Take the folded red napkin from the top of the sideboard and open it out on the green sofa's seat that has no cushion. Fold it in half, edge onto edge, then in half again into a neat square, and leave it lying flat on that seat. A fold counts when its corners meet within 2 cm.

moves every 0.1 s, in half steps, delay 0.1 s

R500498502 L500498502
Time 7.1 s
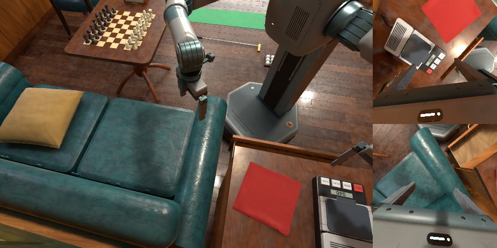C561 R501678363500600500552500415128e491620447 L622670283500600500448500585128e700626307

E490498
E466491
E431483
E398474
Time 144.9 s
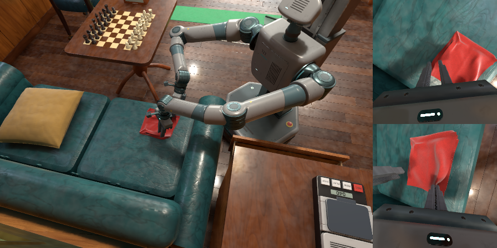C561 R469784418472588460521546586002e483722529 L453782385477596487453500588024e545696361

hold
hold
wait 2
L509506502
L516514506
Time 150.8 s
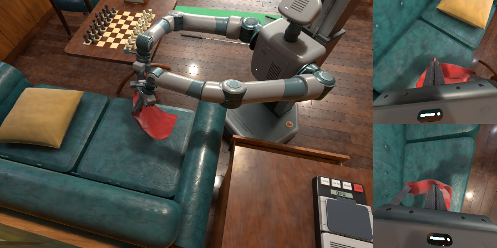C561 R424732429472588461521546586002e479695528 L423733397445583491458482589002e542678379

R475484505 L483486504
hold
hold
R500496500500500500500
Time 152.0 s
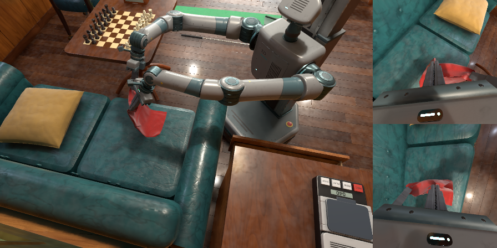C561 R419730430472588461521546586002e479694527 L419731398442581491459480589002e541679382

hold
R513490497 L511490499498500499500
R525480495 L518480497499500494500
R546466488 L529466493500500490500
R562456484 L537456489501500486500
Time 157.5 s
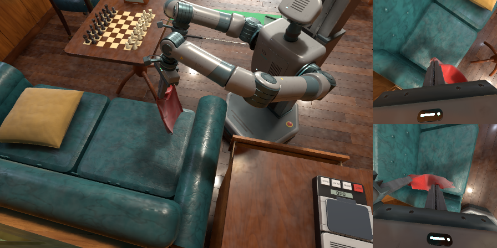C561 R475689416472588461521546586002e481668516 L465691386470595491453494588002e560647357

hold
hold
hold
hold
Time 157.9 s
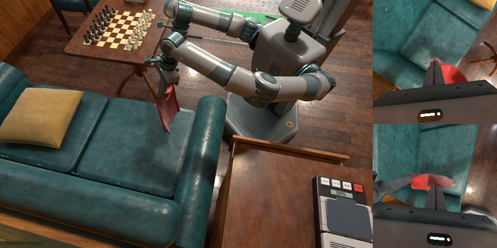C561 R475689416472588461521546586002e481668516 L465691386470595491453494588002e560647357

hold
hold
hold
hold
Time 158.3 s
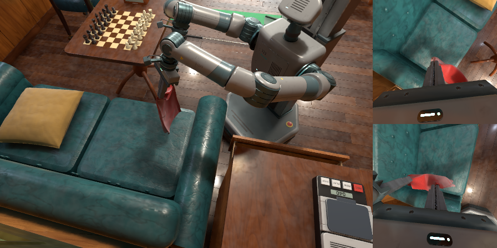C561 R475689416472588461521546586002e481668516 L465691386470595491453494588002e560647357

hold
hold
hold
hold
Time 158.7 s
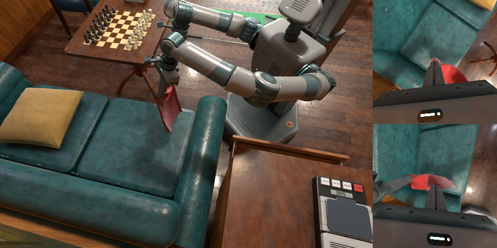C561 R475689416472588461521546586002e481668516 L465691386470595491453494588002e560647357

hold
hold
hold
hold
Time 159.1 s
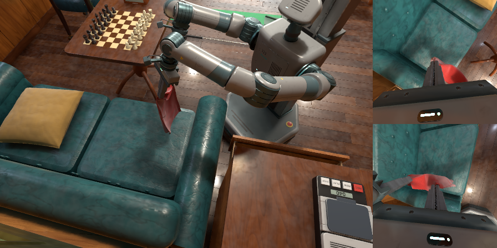C561 R475689416472588461521546586002e481668516 L465691386470595491453494588002e560647357

hold
hold
R499504502 L500508500
R493512502 L494518501
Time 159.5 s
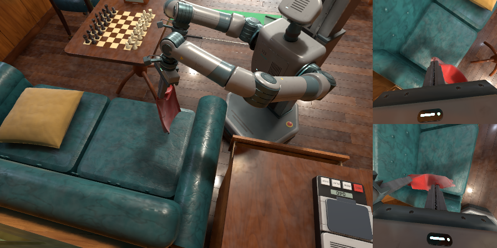C561 R475689416472588461521546586002e481668516 L465691386470595491453494588002e560647357

R486524504 L485536503499500504500
R476532507 L476548504e487526503
R465542508 L465554508498500509500
R454548512 L456552510498500512500
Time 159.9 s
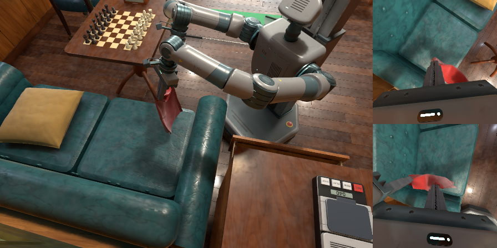C561 R472694417472588461521545586002e480672519 L462698387469594490454493588002e559650357

R442558514 L442554514499500514500
R432566517 L433560515499500517500
R425574519 L425566519498502522500
R421578520 L422572519497502523500
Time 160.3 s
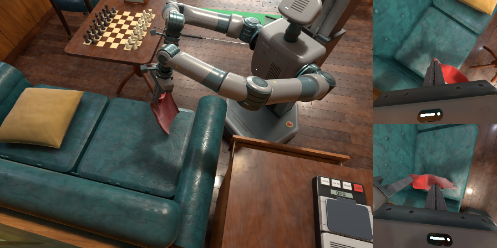C561 R462704419472588461521545586002e480679523 L452707389461592490454491588002e554657360

R418582521 L421576520498502524500
R418582521 L421578520498500524500e468558526
R418582521 L421578520498500527500
R418582521 L421578520498502527500
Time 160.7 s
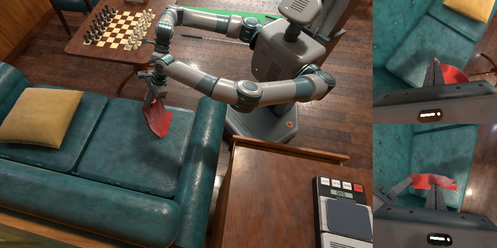C561 R450716422473588461521545587002e479688527 L440718392452587489456487589002e549665364

R421580520 L425576519498502527500
R424578520 L429572517500502526500
R434570518 L438566516499502523500
R439564517e500530503 L445560514501502521500
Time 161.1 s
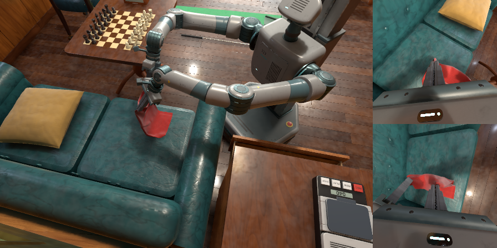C561 R436730426473588461521545586002e480695530 L427732395439578489459481589002e545675367

R443560515e500524500 L447556514501502521500
R445556514 L451554512501502521500e483554527
R453548510 L458546510499500517500
R464536509 L470536509500500513500
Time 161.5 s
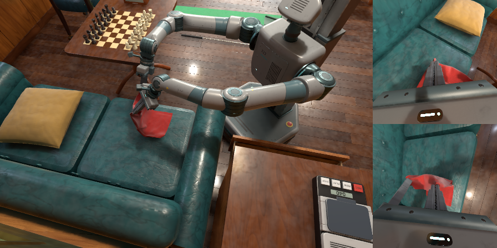C561 R428739428473588461521545587002e480698530 L419740397432573489462477590002e543684371

R479522506 L482518506
L493508502
hold
hold
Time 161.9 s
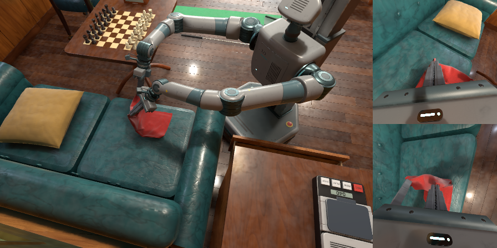C561 R424743429472588461521546586002e480700530 L416744398429570489463476590002e542686373

hold
hold
hold
R500510500 L503510500
R500526500 L503526500501500498500
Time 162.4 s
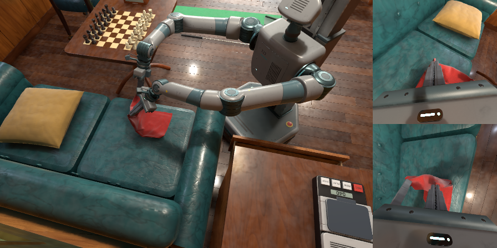C561 R424743429472588461521546586002e480700530 L416744398429570489463476590002e542686373

R500552500 L503550500501500496500
R503570500 L504568498501500493500
R510582498 L510580498500500490500
R519584495 L517584496500500487500
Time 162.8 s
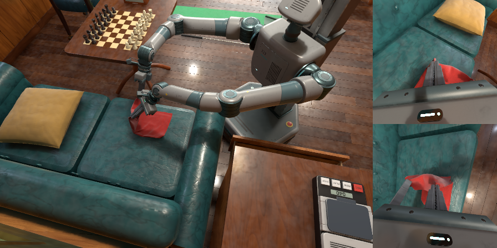C561 R424753429472588461521545586002e480704531 L416754398431572489462477589002e541693375

R529584493 L525584495500500484500e492546522
R538582492 L531582494500498482500
R544578490 L535578492501498480500
R549576488 L539574491501498477500
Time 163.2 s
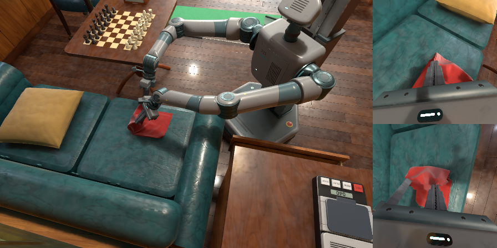C561 R429767428472588461521546586002e481711532 L420768397438578489459480589002e541699377

R550572487 L541570487502498476500
R550568487e506528502 L543564489502500476500
R549562488 L542560490503500477500
R546554488 L539552491502500478500
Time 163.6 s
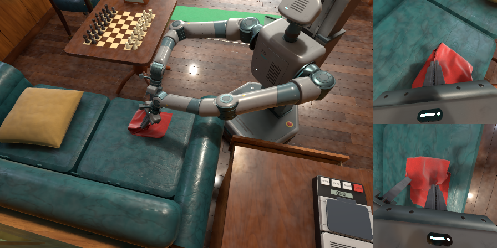C561 R436778426472588461521546586002e482715533 L426779395449585490457485589002e541705379

R538544492 L533544491501500483500
R531534494 L526532493500500487500
R519520495 L518518494
L511508499501500496500
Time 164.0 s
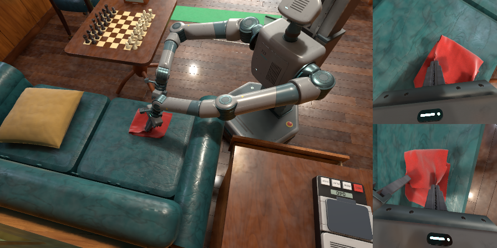C561 R441785425472588461521546586002e483719533 L430785394456589490456488589002e541708381

hold
hold
hold
hold
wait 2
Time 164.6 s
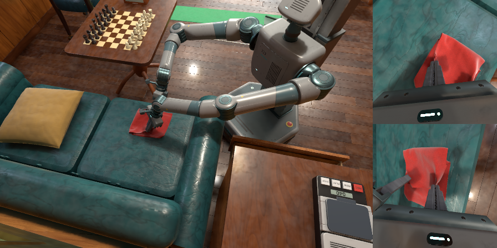C561 R442785424472588461521546586002e483719532 L430786394457590491455488589002e541708381

L504504498501500498510
L503512497501500496518
L505516497
L506512499501500496500
L508494499501500496500
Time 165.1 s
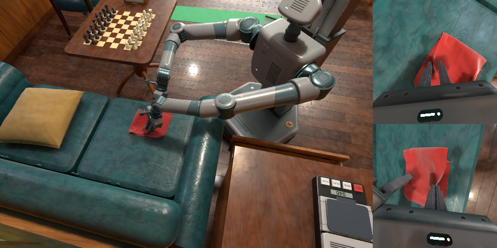C561 R442785424472588461521546586002e483719532 L430788394459591491455489589020e540710385

L511472499499504494500
L523452506498510493500
L538444513498518490500
L561452527497528487500e511450424
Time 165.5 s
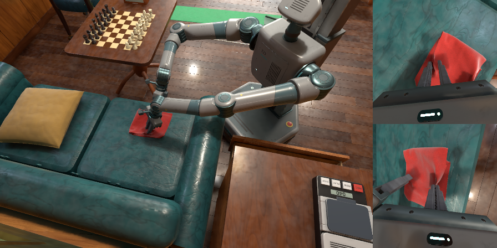C561 R442785424472588461521546586002e483719532 L432784394462592492457490590020e540707382

L583466540497538487500e514452411
L600478549497546485500e524458408
L606486554497550485500e521466421
L597494562497552485500
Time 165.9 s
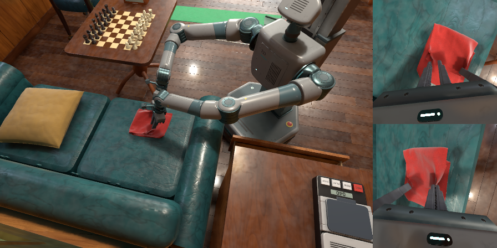C561 R442785424472588461521546586002e483719533 L444779400467594497476495597020e543699367

L584506571496552486500
L568518584495552488500
L553524590494552492500
L539524584495546493500
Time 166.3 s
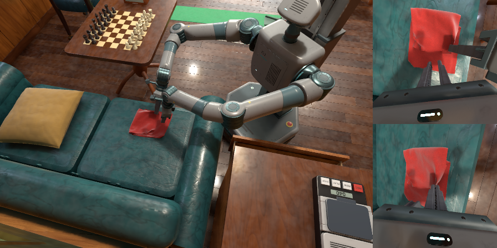C561 R442785424472588461521546586002e483720533 L456780412473596503503498600020e544698365

L529520568495536496500
L518512544497522497500
L511506522498512499500
hold
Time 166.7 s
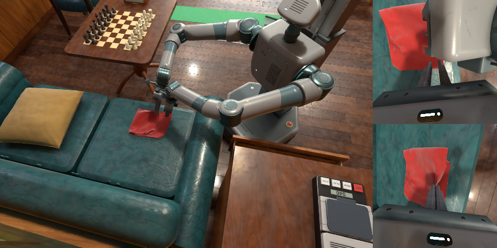C561 R442785424472588461521546586002e483720533 L461783422476597505523501597020e543700368

hold
hold
L503512500
L503526503
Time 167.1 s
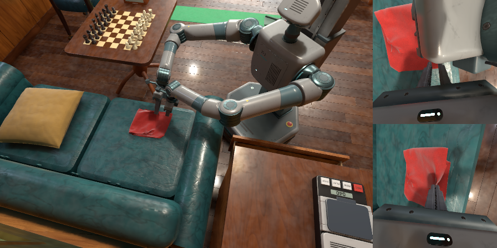C561 R442785424472588461521546586002e483720533 L461784422476597505524500597020e543700368

L503538503
L503540503
L504532501
L503522500
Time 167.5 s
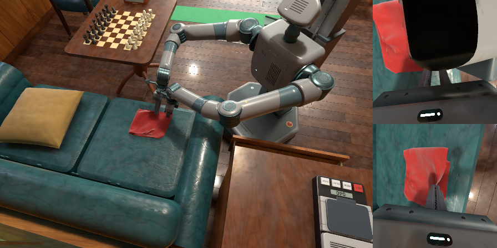C561 R442785424472588461521546586002e483720533 L461790423477597505524500597020e543705369

L503512500
L503506500500500500497
L503504500500500500508
hold
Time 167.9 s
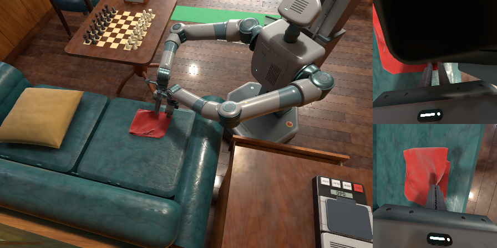C561 R442785424472588461521546586002e483720533 L461791423476597505524500597017e543706369

hold
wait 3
L503504500500500500491
L503504500500500500491
hold
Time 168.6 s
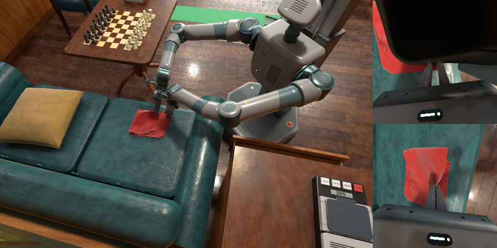C561 R442785424472588461521546586002e483720533 L461791423476597505524500597007e543706369

L503504500500500500503
L503504500500500500497
L503504500500500500496
hold
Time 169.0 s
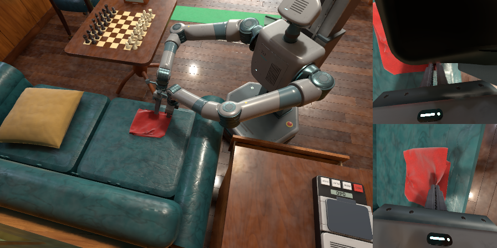C561 R442785424472588461521546586002e483720533 L461791423476597505524500597002e543706369

hold
L503504500500500500495
hold
hold
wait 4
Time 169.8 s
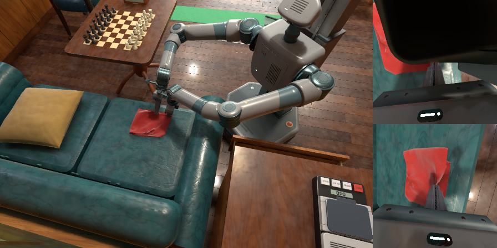C561 R442785424472588461521546586002e483720533 L461791423476597505524500597002e543706369

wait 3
L503502500
L503500500
L503494500
L503486500
L501476498
L498472499500500503500
L494470495502500507500
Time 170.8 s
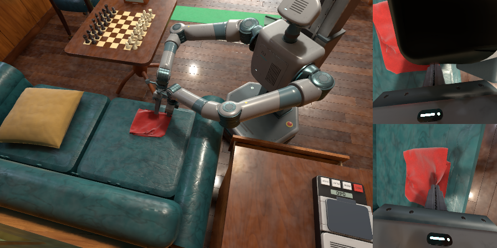C561 R442785424472588461521546586002e483720533 L461789423476597505523500597002e543704369

L486464491504500511500
L482458488504500514500e505480478
L482460488504500514500e507478479
L486468491503500513500
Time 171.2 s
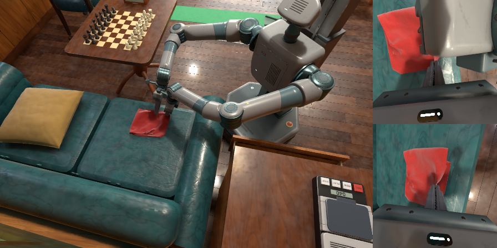C561 R442785424472588461521546586002e483720533 L458783421469595507523500597002e544701365

L491478495
hold
hold
hold
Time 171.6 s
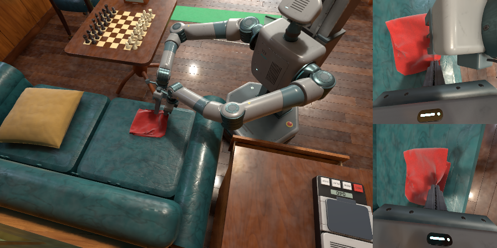C561 R442785424472588461521546586002e483719532 L457781421467594508523500597002e545699364

hold
L498504499498500499500
L494512495498500496500
L488524493498500490500
L484532492497500487500
L488536495497500485500
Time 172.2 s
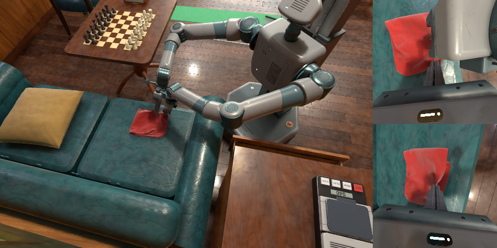C561 R442785424472588461521546586002e483719532 L455784420471595507524500597002e543702367

L496534502496500486500
L503530503494498485500
L506524505
L505514504496496489500
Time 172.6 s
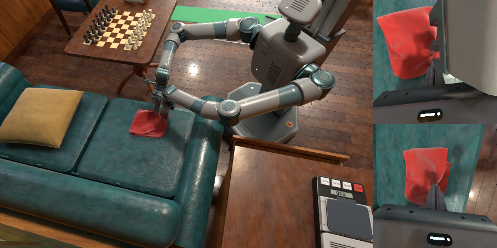C561 R441785425473588460521546586002e483719533 L455788420476597507525499597002e542706372

L503508503496496492500
hold
hold
hold
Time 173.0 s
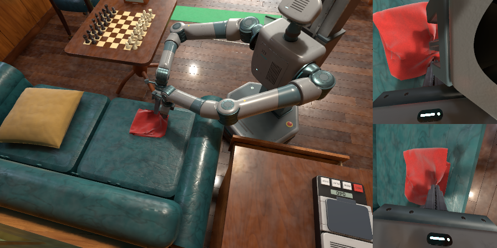C561 R441785425473588460521546586002e483719533 L455790421478597507525499597002e542707374

hold
R498492499 L503500500496496502500
R492488501 L504500501498496506500
R486486501 L506498502500496513500
R483488504 L508496506503498515500
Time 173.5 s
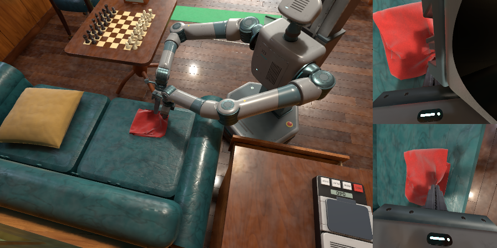C561 R440784425472588461521546586002e483718533 L455790421475597505524500597002e542706373

R486490504 L507496504504500514500
hold
hold
hold
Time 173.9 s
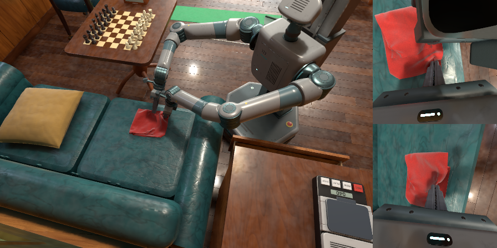C561 R438784425472588461521546586002e483718533 L456790421470595507524500597002e544706368

hold
L503500500
L503502500
L501506498
L501506498e495502509
hold
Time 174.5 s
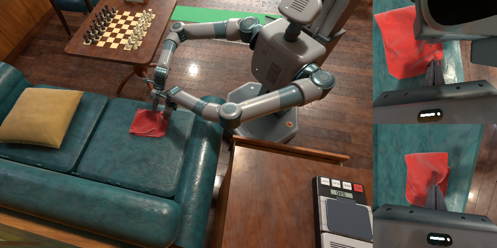C561 R438784425472588461521546586002e483718533 L456791421470595507524500597002e544706368

hold
L503504500
hold
hold
hold
